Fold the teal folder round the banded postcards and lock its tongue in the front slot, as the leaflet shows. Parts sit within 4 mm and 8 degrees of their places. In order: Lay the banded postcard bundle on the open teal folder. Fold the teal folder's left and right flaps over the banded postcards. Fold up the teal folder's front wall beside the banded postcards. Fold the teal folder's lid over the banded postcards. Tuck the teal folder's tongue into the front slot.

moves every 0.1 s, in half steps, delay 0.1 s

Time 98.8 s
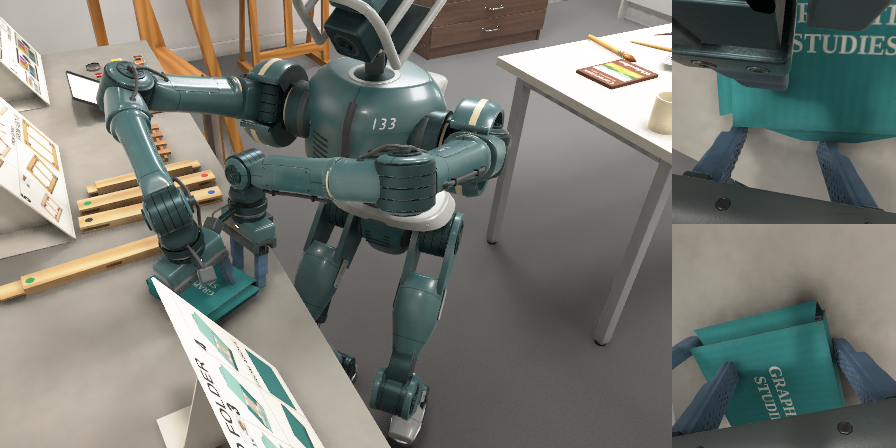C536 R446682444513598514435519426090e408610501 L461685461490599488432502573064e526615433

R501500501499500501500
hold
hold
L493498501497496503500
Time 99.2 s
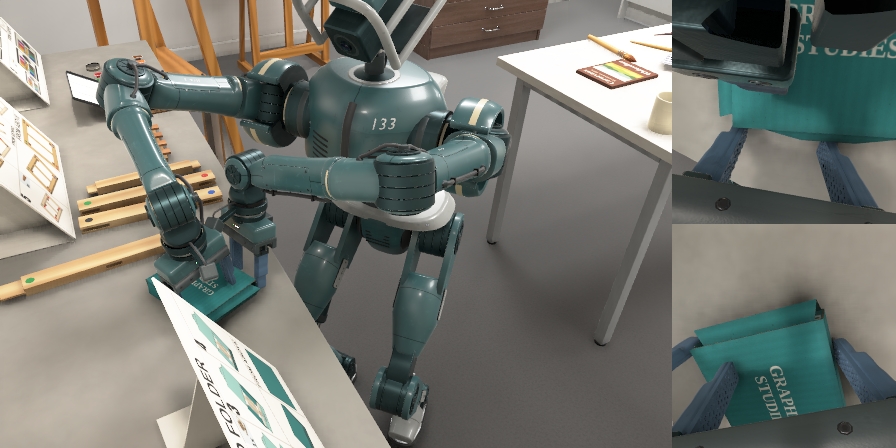C536 R446682444512598512435518426090e408609501 L461685461490599487431502573064e525615433

R501498501 L488496505494492503500
R500498503 L490494504494490503500
R501500501 L493492498494488503500
L493490493498488504500
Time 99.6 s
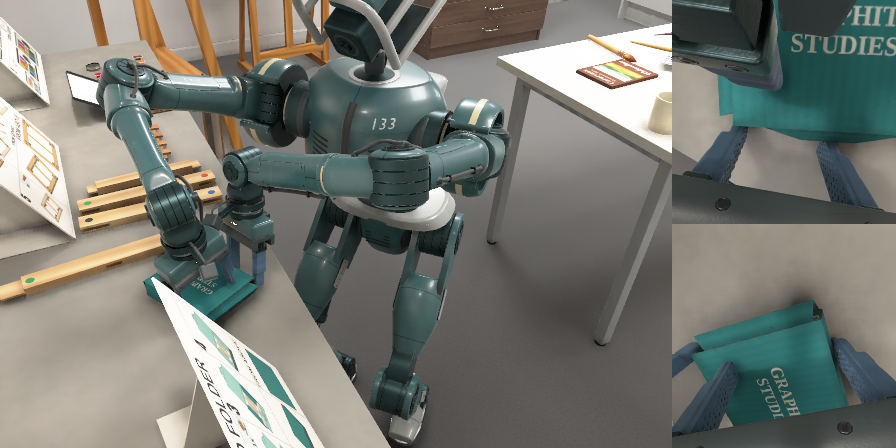C536 R446682444512598513435518426090e408609501 L459685462490598484428504569064e523614435

L492490491501492504500
R501504504 L494494490503494506500
R501508504 L493498493
R500510506501500501500 L496500493498498504500
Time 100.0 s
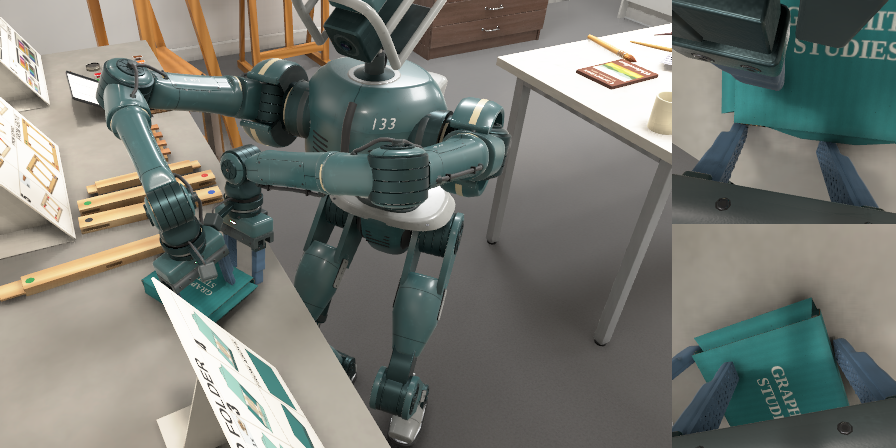C536 R446682444513598512435518426090e408609501 L459684462489598485424502565064e523614435

R503510506 L496502493
R503508506 L496502493
R503510503 L496502493
R503512503 L496502493500500503500
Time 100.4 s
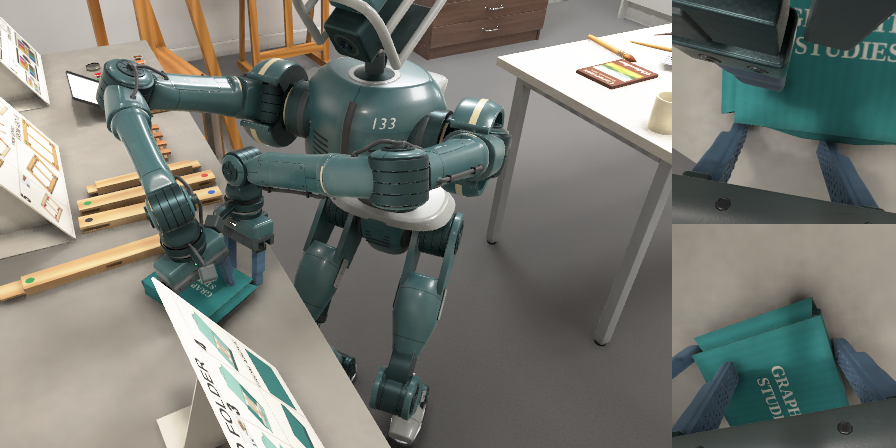C536 R446683444512598513435518426090e408610501 L458685462488598485424501565065e523614435

R504514502 L497500494501502504500
R504514502 L499500493503502506500
R504514502 L499500493503502506500
hold
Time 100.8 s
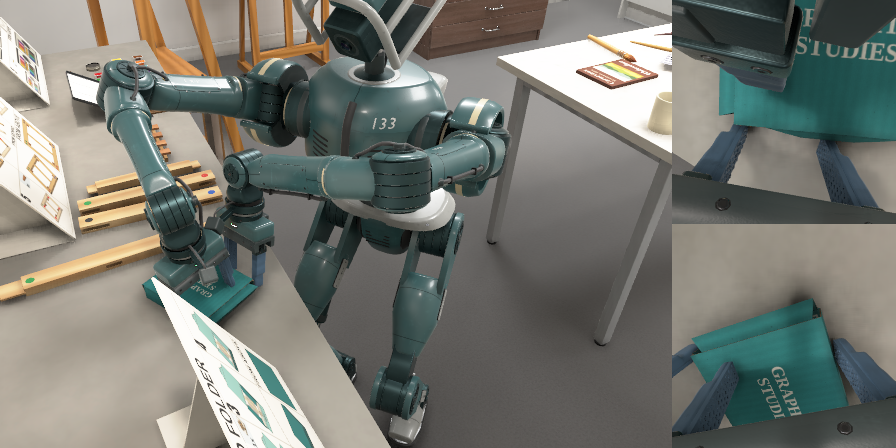C536 R446683444512598513436518426090e408610501 L459686462487598486425499566065e524615434

R503514503 L497498494500498503500
L496496493499492501500
L495496491499490501500
L494496490497488503500
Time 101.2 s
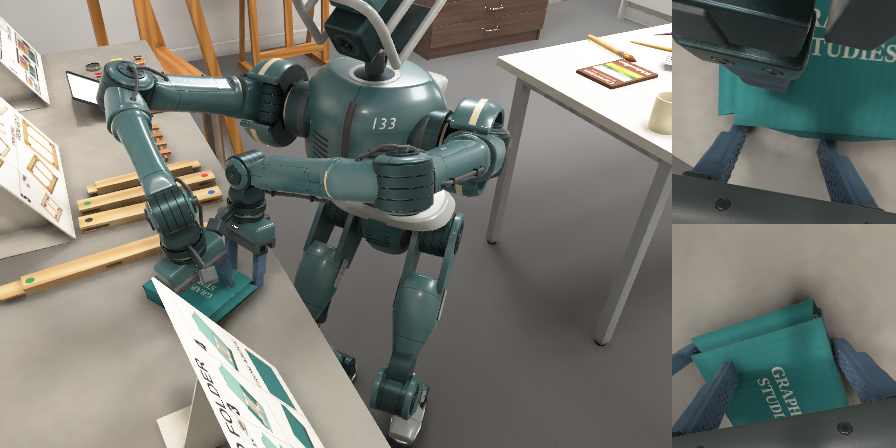C536 R446683444512598513436518426090e408610501 L459686462486598487424498565065e525615433

L494496490498488504500
L496496493500490503500
L496498493499492501500
hold
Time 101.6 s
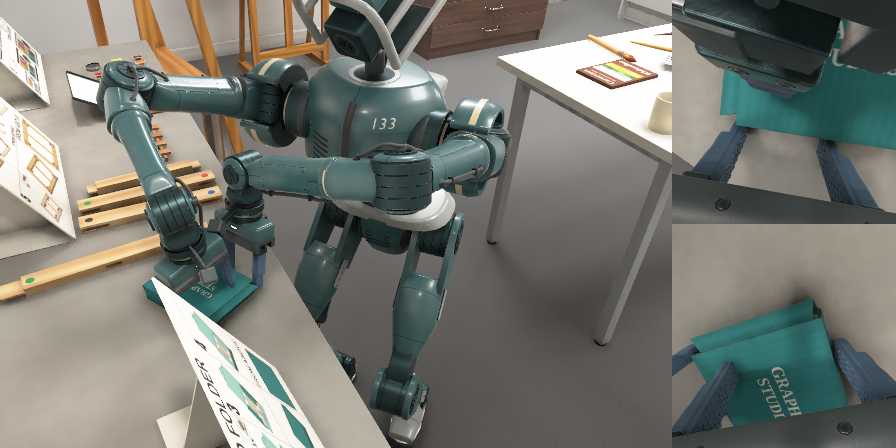C536 R446684444512598513436518426090e408610501 L458686461487598486420498560065e524615434

hold
hold
R501508501 L497498505503512500500
R501504499 L498498513504528496500
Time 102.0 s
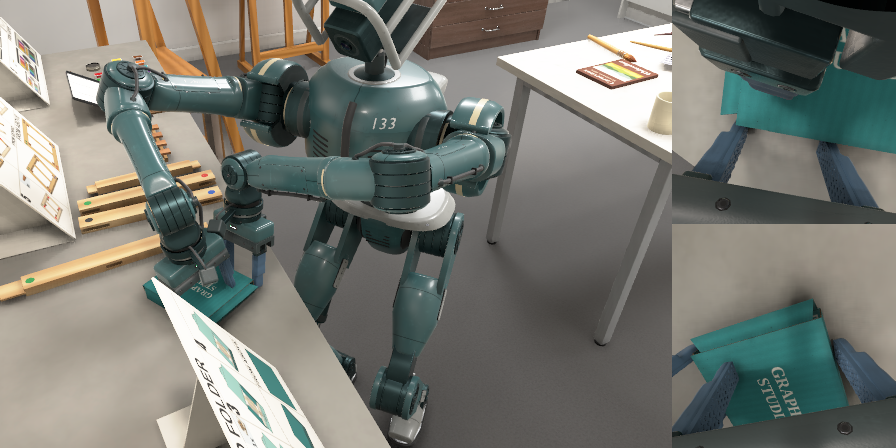C536 R446684444512598513436518426090e408610501 L458686461487598485419498559064e524615434

R501500499501502499500 L504496513505536493500
R501494499503502497500e504492499 L509492508502536493500
R503488500506502495500 L511492503499530496500
R503484500507500493500 L508492500499524499500
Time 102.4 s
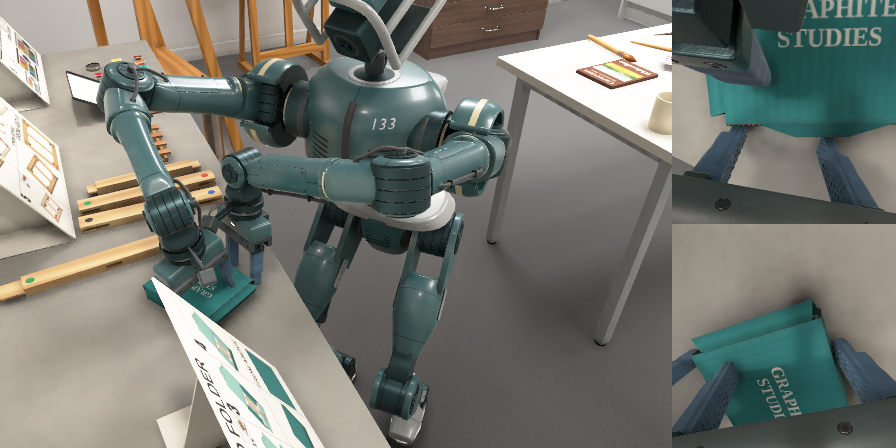C536 R446683444514598515435520426090e408610500 L459685464489599491434500575064e524616433

R503490500 L503496500499514499500
R503496500500500497500
R501498501
hold
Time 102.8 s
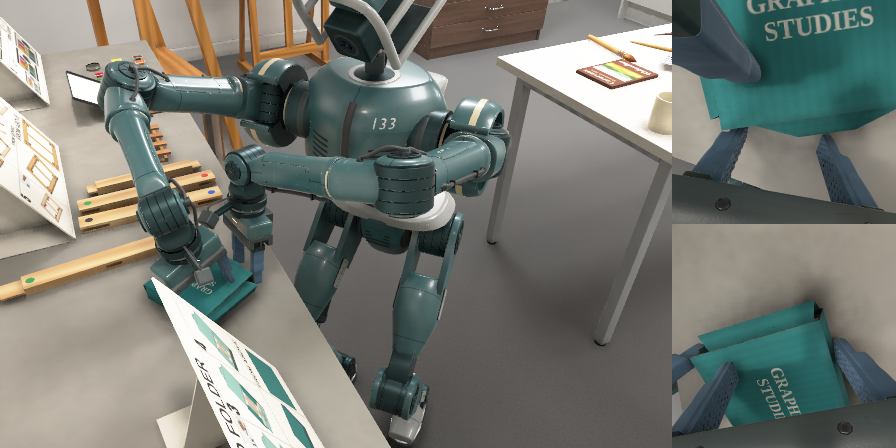C536 R446681444517597518436524427090e409610500 L460684464489599491443501582064e525615433

hold
R500502500504500496500 L497502500504494507500
R500504500507500493500 L496506501505488514500
R499504499506500495500 L494506500495482518500
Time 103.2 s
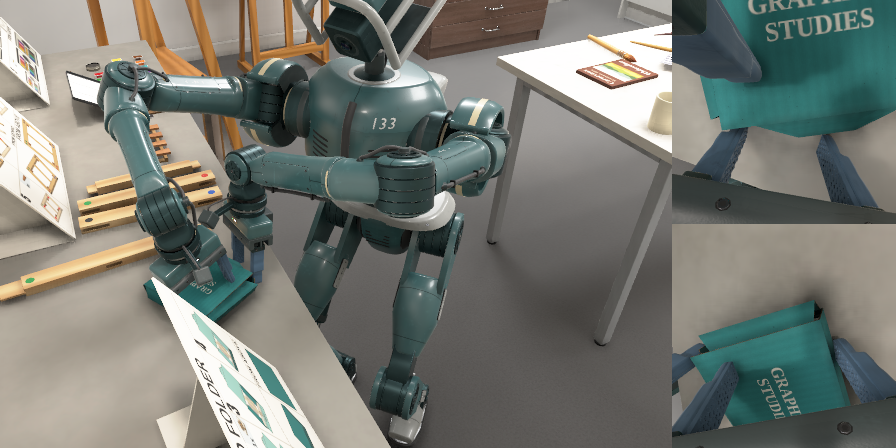C536 R446681444518597519436526427090e409610500 L459684464488599492442499581064e526616432

L493504501483476520500
L492502500477476523500
L493502495473478524500
L495500494472482525500
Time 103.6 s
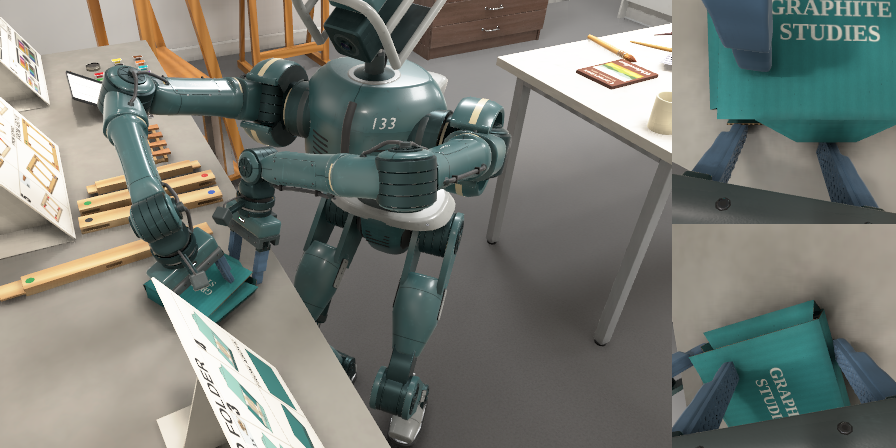C536 R446681443520596521437529428090e409612499 L458685464475595480430497571064e526613433

L496498496472486525500
L496498496474488525500
L493498495477490526500
L495496497483494523500
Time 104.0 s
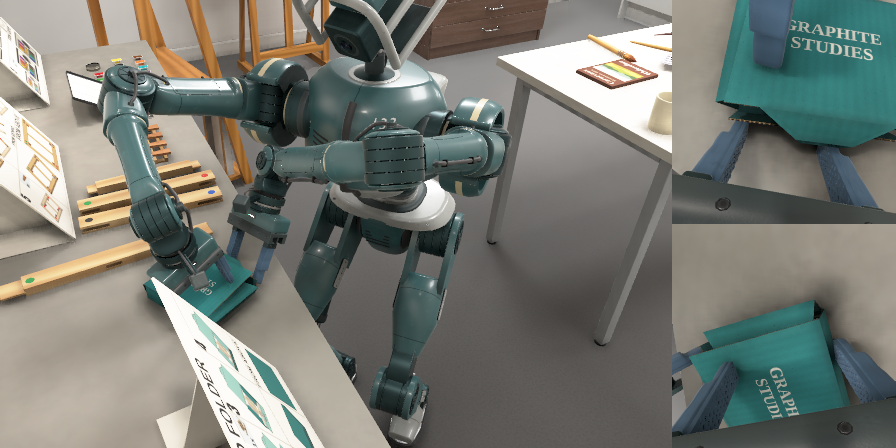C536 R446681443520596521437529428090e409612499 L458685464462582458423496563064e521608439

L496496498488496519500
R501502501497500505500
R501504504491500511500
R501506504487500512500
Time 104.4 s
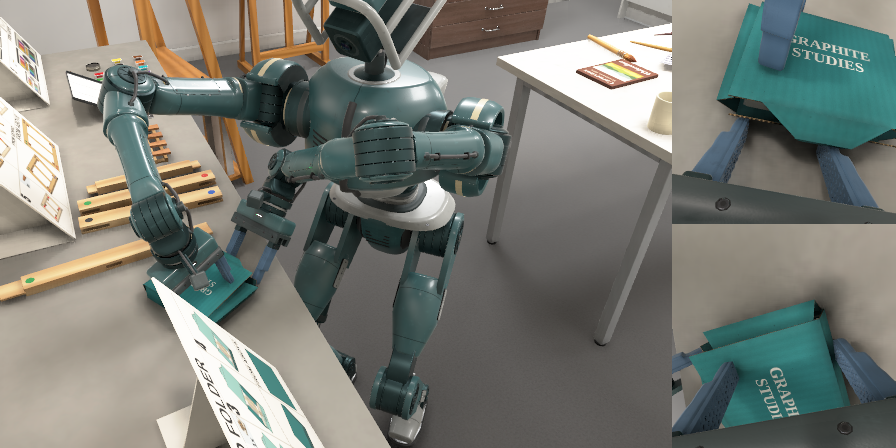C536 R446682443519596520437528428090e409611499 L457685463453572449421492561064e518608442

R501508501488500511500
R501510501490500509500
R500510500491500508500
R500508500494500505500
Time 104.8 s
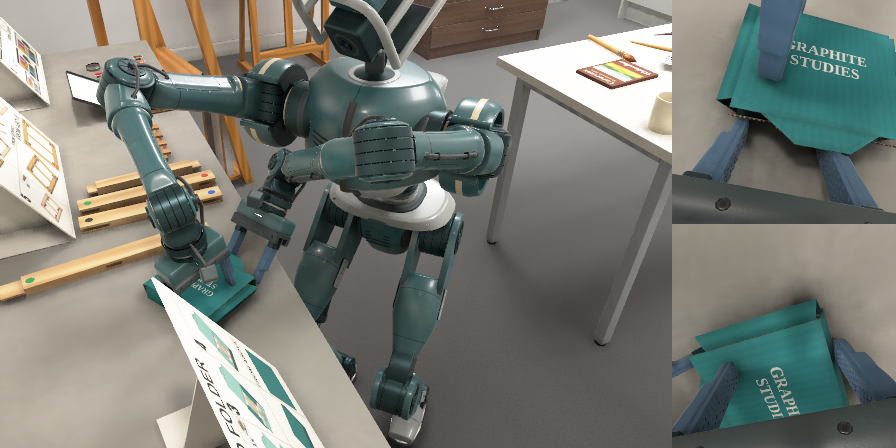C536 R446683444511599512435516426089e408609501 L457685463453573449421492561064e518608442

hold
hold
L510498502513536488500
L519496507528570478500
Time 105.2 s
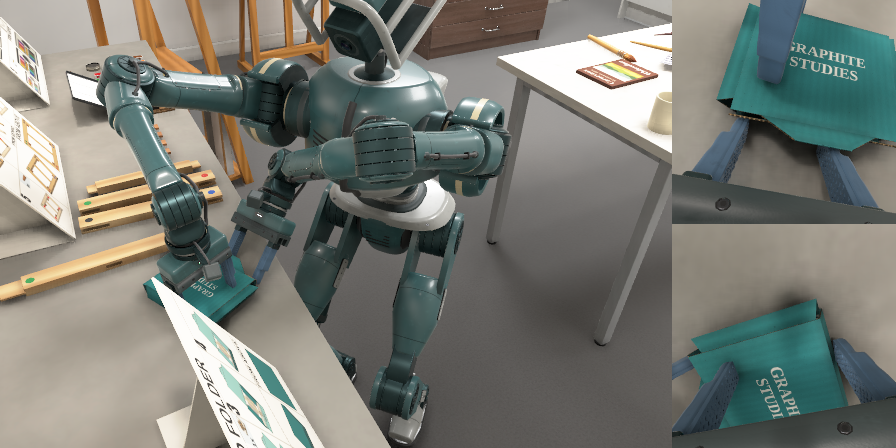C536 R446683444509599510435513426089e408608502 L457685463453573449421492561064e518608442

R500506500500500503500 L524488506539572481500
L518482505546554486500
L508478500547530493500
L500478497546506497500
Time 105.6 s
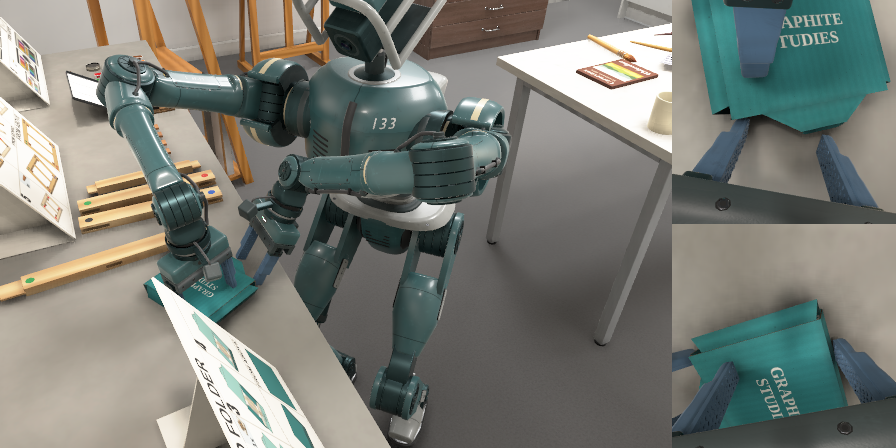C536 R446683444509599509434513426089e408608501 L461683464450587494454480587064e540608427

L495486497530484492500e513510491
L489496497512470484500e474484515
L489506499492472473500
L492512500478484466500
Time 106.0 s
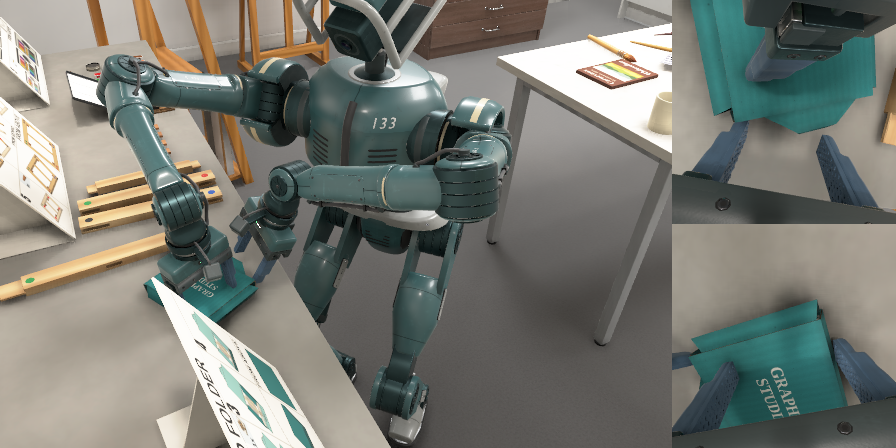C536 R446683444509599509434513426089e408608501 L460680463456589510446464576064e544610425

L493512498478488472500
L495510497483488481500
L496510496488488484500
L496510496491490487500
